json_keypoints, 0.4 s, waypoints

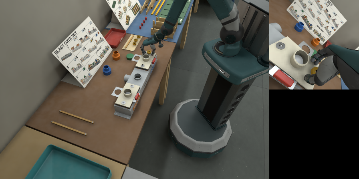R 376 -330 924, -2 -1 -100, 69 -73 -1, 42, tips 16 19 124, 24 75 125, 7 76 125. Base. Camera 844 594 1801, -22 -59 -78, -91 40 -4
{"arm": {"points": [378.3, -329.1, 1043.9, 355.3, -307.4, 924.1, 397.7, -352.5, 923.7], "thumb": [15.6, 18.5, 124.0], "index": [24.1, 75.3, 125.2], "middle": [6.7, 75.5, 125.1]}, "base": [0.0, 0.0, 0.000]}

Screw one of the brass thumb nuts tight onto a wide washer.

{"arm": {"points": [380.8, -310.2, 1037.1, 341.1, -328.2, 922.1, 389.2, -353.1, 922.1], "thumb": [15.3, 23.2, 124.0], "index": [23.6, 71.1, 125.2], "middle": [6.3, 70.8, 125.1]}, "base": [-0.2, 0.0, 0.000]}
